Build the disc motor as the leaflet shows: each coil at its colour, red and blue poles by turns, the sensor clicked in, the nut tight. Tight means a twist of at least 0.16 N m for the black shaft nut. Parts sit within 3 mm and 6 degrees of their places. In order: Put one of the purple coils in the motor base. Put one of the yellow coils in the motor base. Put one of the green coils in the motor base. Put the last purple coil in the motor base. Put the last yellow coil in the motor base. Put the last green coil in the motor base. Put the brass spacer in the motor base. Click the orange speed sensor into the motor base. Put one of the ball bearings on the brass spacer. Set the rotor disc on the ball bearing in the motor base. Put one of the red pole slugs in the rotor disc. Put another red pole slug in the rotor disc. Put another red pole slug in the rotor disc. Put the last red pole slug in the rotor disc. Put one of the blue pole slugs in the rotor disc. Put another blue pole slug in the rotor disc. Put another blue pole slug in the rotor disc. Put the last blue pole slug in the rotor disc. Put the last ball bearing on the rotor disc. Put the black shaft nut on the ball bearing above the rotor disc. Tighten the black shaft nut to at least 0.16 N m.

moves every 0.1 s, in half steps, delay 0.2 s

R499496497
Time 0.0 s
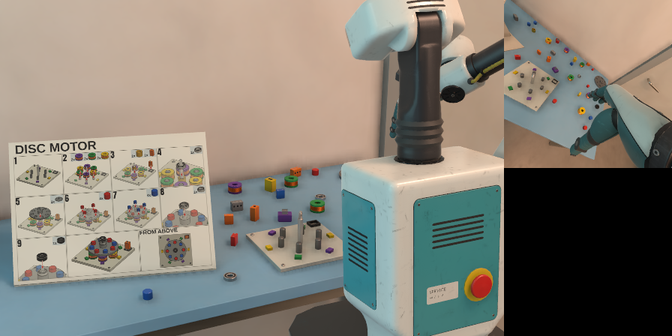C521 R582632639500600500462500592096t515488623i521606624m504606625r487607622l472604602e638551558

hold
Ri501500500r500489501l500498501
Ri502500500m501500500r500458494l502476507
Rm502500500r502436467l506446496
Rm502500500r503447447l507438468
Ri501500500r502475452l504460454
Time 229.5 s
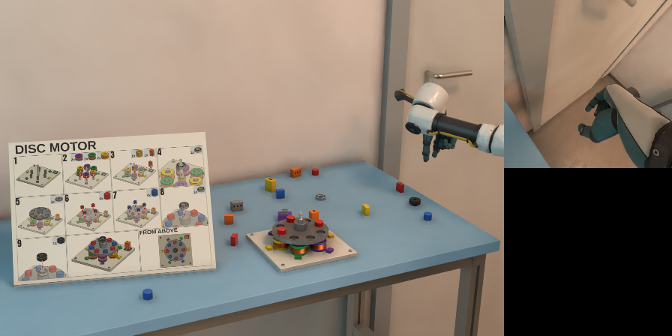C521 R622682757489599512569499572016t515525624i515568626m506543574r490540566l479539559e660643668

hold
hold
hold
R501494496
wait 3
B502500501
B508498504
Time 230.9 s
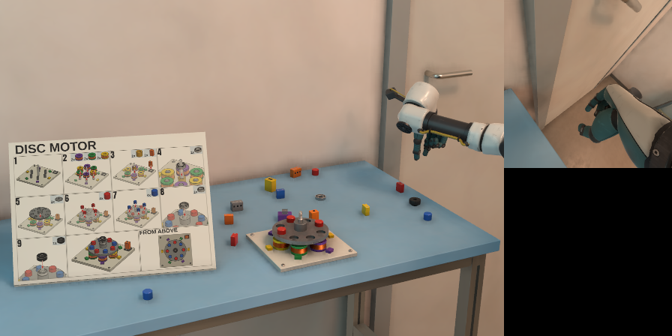C521 R613682759488598513568499573016t515525624i515568626m506543574r490540566l479539559e651643670

B545492524
B546492524
B545492523
R502496496 B542492522
B537493520
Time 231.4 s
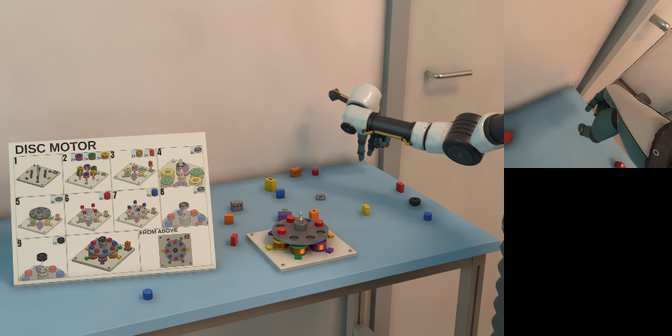C521 R573682760487598512561499579016t515525624i515568626m506543574r490540566l479539559e619643675

B531494517
B523496512
B515497507
hold
hold
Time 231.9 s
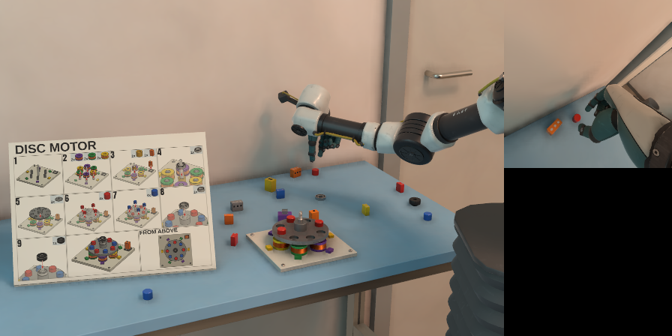C521 R541683759487599511556498583016t515525624i515568626m506543574r490540566l479539559e594643677

hold
hold
hold
hold
hold
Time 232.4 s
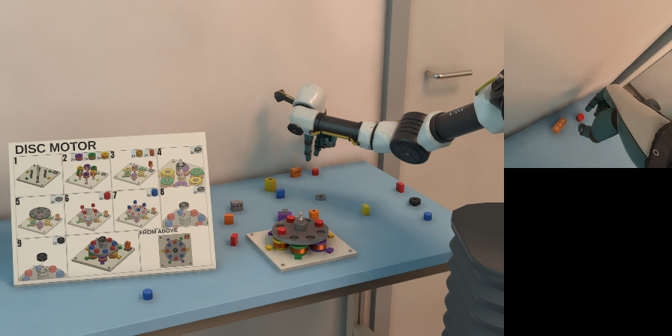C521 R540682759486598511556499583016t515525624i515568626m506543574r490540566l479539559e592643677

hold
hold
R502496496
R502496496
hold
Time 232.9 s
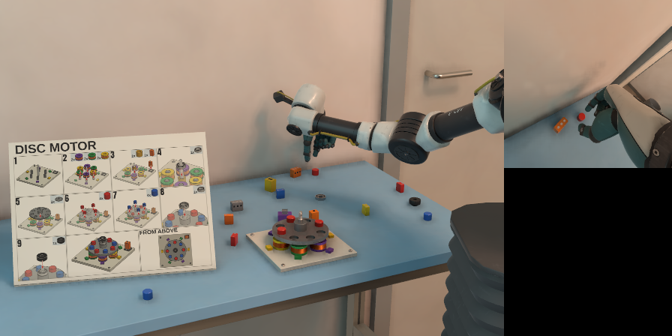C521 R539682759486598511556499583016t515525624i515568626m506543574r490540566l479539559e592643677

hold
R511508505
R518522512498500501500
R519532513
R514534509
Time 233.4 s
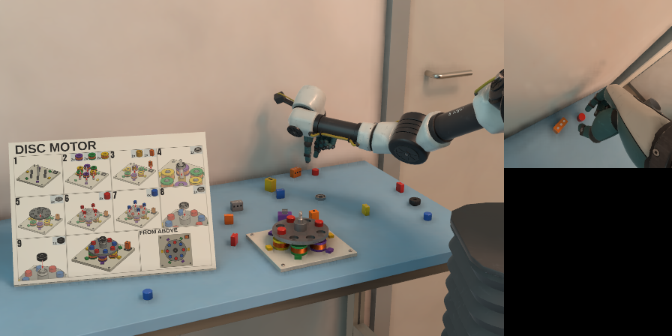C521 R540684760486599511556499583016t515525624i515568626m506543574r490540566l479539559e592643677

R507534503
R503528498
R502514496501500502500
hold
hold
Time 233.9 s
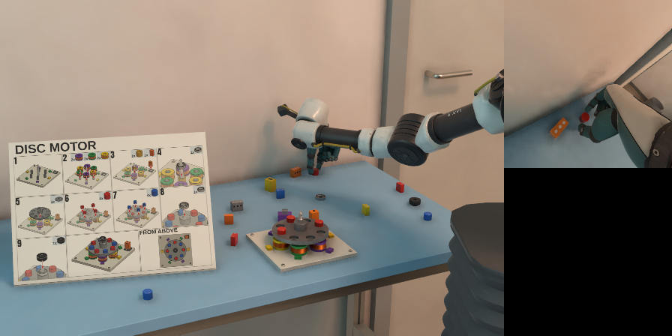C521 R542694762486599510556500583016t515525624i515568626m506543574r490540566l479539559e591644676

Rt500506500i500493500
Rt500511500
Rt501505500i501493500
Rt500505500i501494500
Rt500503499i501493498
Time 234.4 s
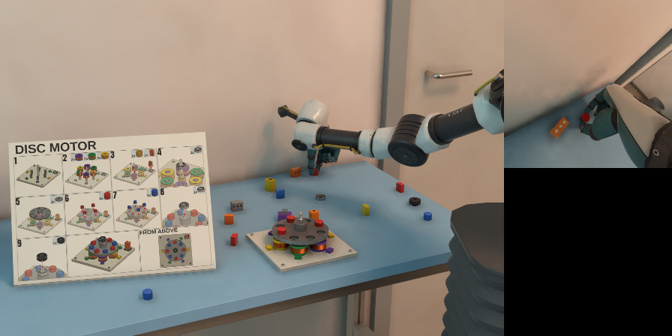C521 R542694762485598510556500583008t515531625i515563626m506543574r490540566l479539559e591644676

Rt501509497i502489496m500500498r500500498l500500498
Rt501514495i502486494m500500497r500500497l501500497
hold
Ri502487496m500500497r500500497l501501497
Rm500500497r500500497
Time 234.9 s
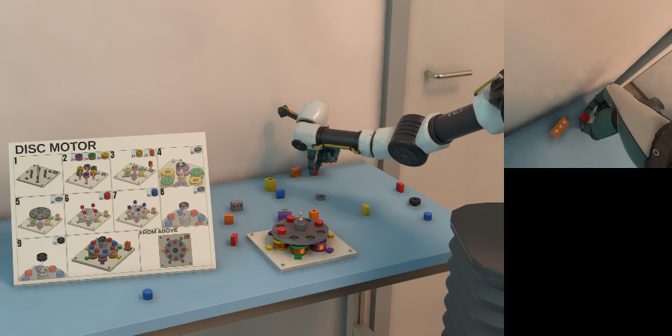C521 R542694762485598510556500583006t515531624i516560625m506543572r490540564l479539557e591644676

Rm500500497l500500498
Rm500500497r500500497l500500498
hold
R505490496t502513496m500500497r500501497l500501498
R504466495
R502438489m500500497r500501498l500501498
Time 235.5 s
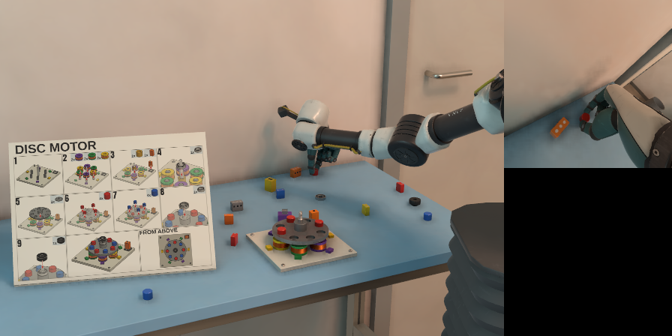C521 R542694762485598510556500583006t515532624i516561626m506544568r490540559l479540554e591644676

R494416472
R490416455500496500500
R490440455499478498500m500501498r499501499l500501499
R491470460499456496500
R486488451501442494500
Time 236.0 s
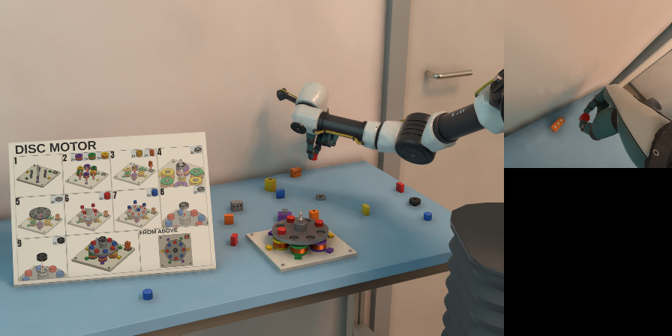C521 R540679757485598510555499584006t515532624i516561626m506544564r491541557l479541551e597644679

R481494437504438495500
R475498424504436495500
R472500414501436494500
R470500411501436494500
R471500412501436494500
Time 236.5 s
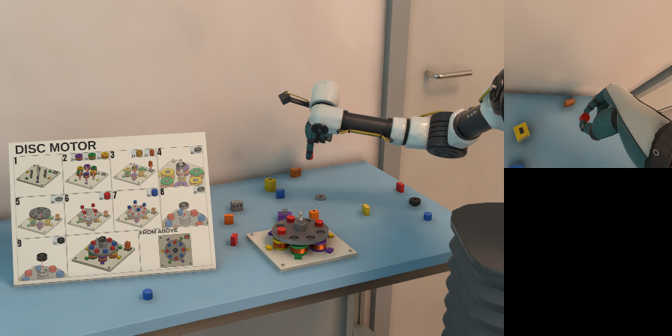C521 R536675742486599506508495600006t515532624i516561626m506545563r490542556l478542551e616644686

R470502411501434494500
R471502412502434496500
R468500412502434496500
R469500413501436494500
R468500412501436494500
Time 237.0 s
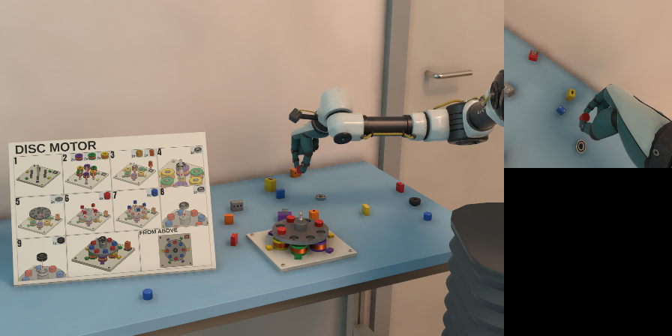C521 R528677719490600501451494587006t515532624i516561626m506545563r490542556l478542551e627638691

R469502413502438496500
R471500415502438496500
R472500417502440496500
R474500427502448496500
R479500436502456496500
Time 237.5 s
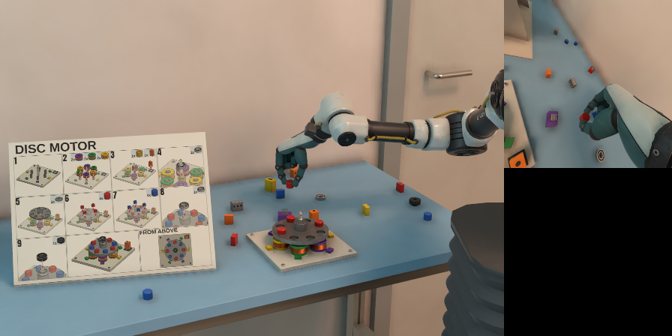C521 R520678696496600499410497544006t515532624i516561626m506545563r490542556l478542551e624645687

R485498452500466497500
R490498465502474499500
R492498476502480499500
R496496478499484498500
R504488472497484500500
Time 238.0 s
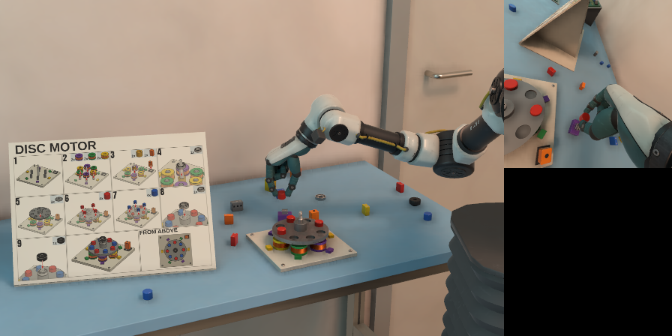C521 R515678681499600500400499508006t515532624i516561626m506545563r490542556l478542551e616655679

R513480461497478500500
R522470445495470496500
R525464432492462496500
R524462428490458497500
R526462430490458497500
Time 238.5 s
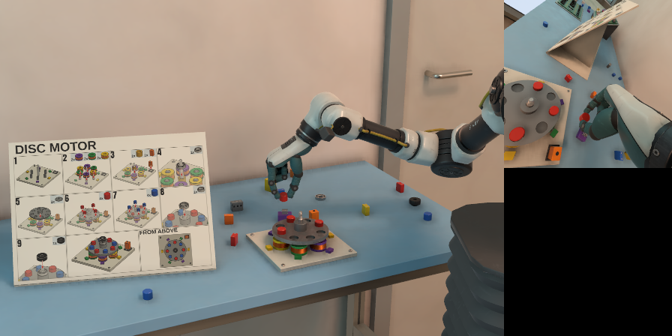C521 R517675672501600498401501488006t515532624i516561626m506545563r490542556l478542551e616653680

R525464432492460496500
R522466435492462496500
R520470439492464496500
R521474443493462497500
R518484450490460497500
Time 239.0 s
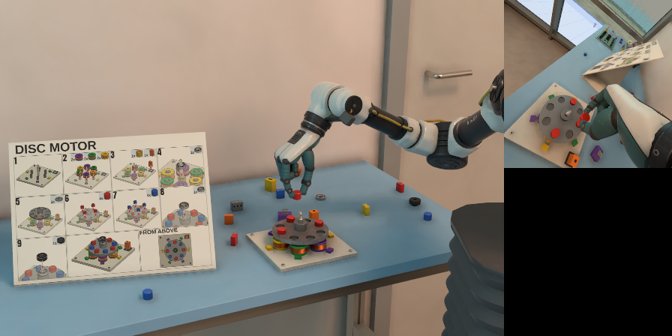C521 R523667654507599492412502452006t515532624i516561626m506545563r490542556l478542551e613650682

R516494454490460497500
R514520455495472496500
R516544454499486498500
R513558466
R507560485
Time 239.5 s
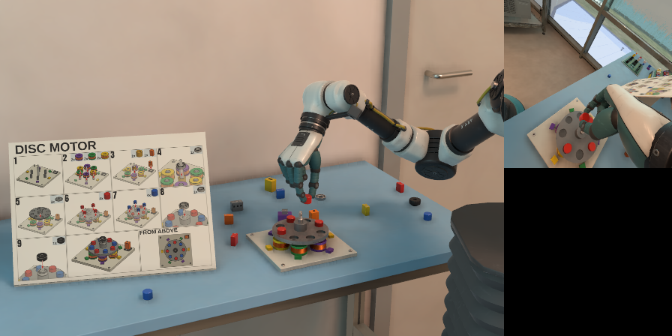C521 R528665640512599488433500426006t515532624i516561626m506545563r490542556l478542551e606655675

R502550496t503513496r500501499
R502536499
R502518499
hold
hold
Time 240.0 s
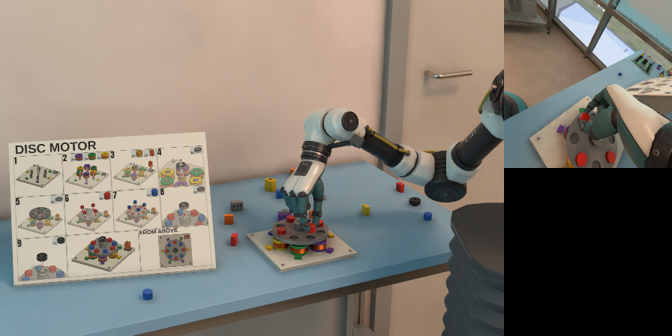C521 R530680636513598488434500425006t516532624i516561626m506545563r490543556l478542551e610664667

R500496497
hold
hold
Rt500513496
hold
hold
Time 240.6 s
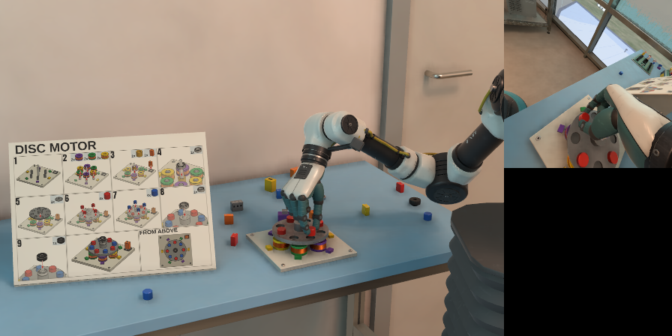C521 R530681636513598488434500425006t517532624i516561626m506545563r490543556l478542550e610664667

hold
R500498500
hold
R500496497
hold
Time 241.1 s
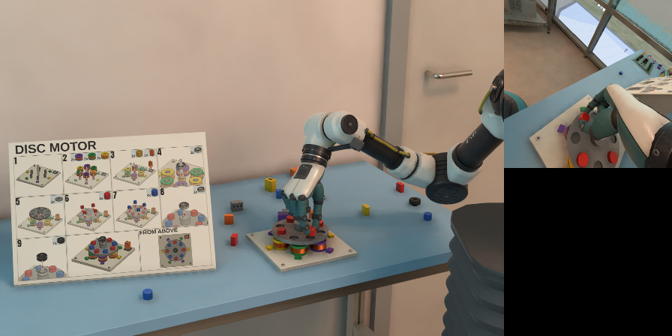C521 R530681636513598489434500425006t516532624i516561626m506545563r490543556l478542550e610664667

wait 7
R503498500
R504502502500500503500
R504504502499500506500
R503502500
R503502498
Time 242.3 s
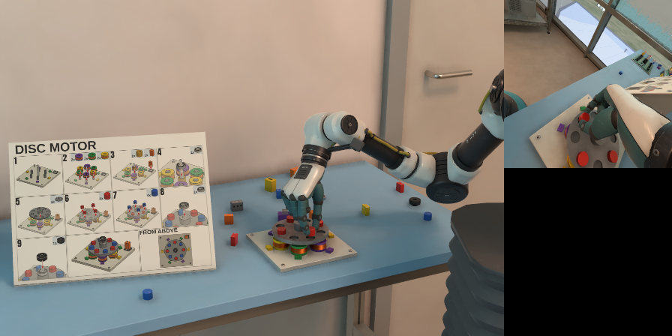C521 R530682637512599488434499425006t516532624i516561626m506545563r490543556l478542550e611664667

R500502497
hold
R500500497
R500500497
R500502497
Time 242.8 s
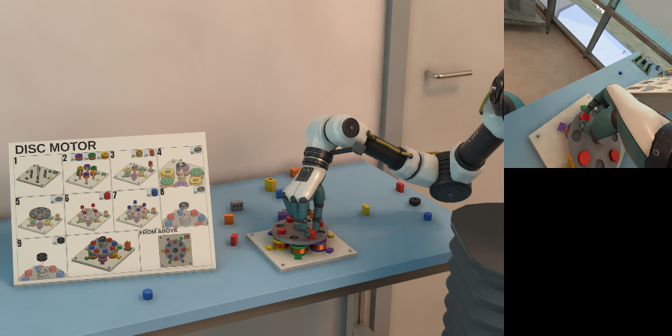C521 R530683637511599488434498425006t516532624i516561626m506545563r490543556l478542550e613664668

hold
R503498498
hold
Rt500513496i502486495
hold
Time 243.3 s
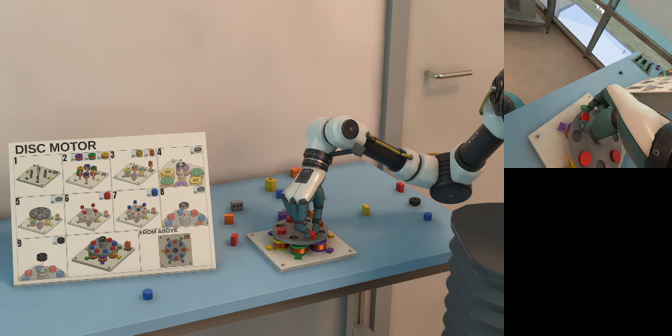C521 R530684637511599488434498425006t516532624i516561626m506545563r490543556l478542550e613665667

hold
Rt500506498i501493498
Rt501500500i500500501
Rt501498500i500502500
Rt501496500i500504500
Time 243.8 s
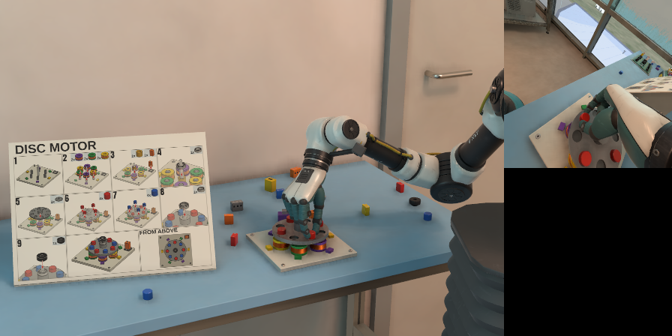C521 R530684637511599488434498425007t515531624i516561626m506545563r490543556l478542550e613665667

Rt500496500
hold
Rt499500500i499502500m500501504r500498504l500498504
Rm500498507r500499503l500499503
Rt499500500m500498506r500498507l501498506
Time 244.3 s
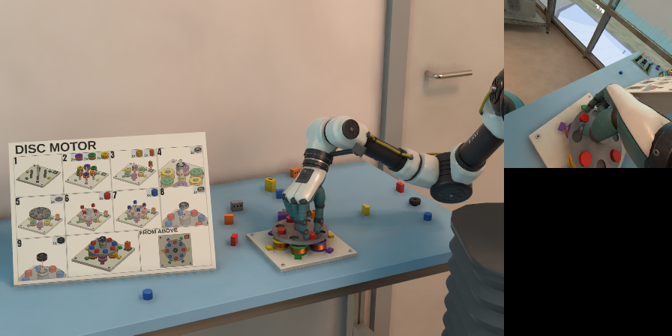C521 R530684637511599488434498425013t516527624i516565626m506545563r490543556l478542551e613665667

Rm500497505r500499504l500499502
Rm500499503l501498503
R500496497m500500502r500500502l501499503
Rm500500502r500500502
Rm500501502r500500502
R502496499r500500502l500500501
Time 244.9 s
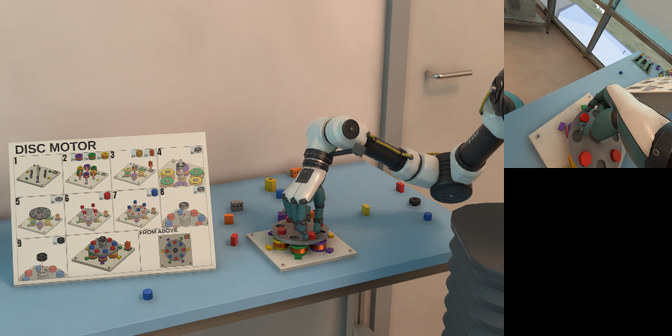C521 R530684637511599488434498425013t515527624i515567626m507542571r490540563l479539557e613665667

Rr500500502l500500501
Rm500501501
R500492497
R500480497m499501501
R502468499
R502460499
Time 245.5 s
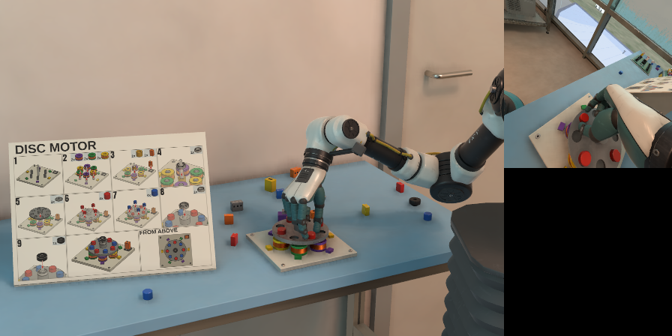C521 R530683637511599488434498425013t515527624i515567626m507543573r490540566l479539559e613664668

R502456499
R502456496
R500466497
hold
R500494497
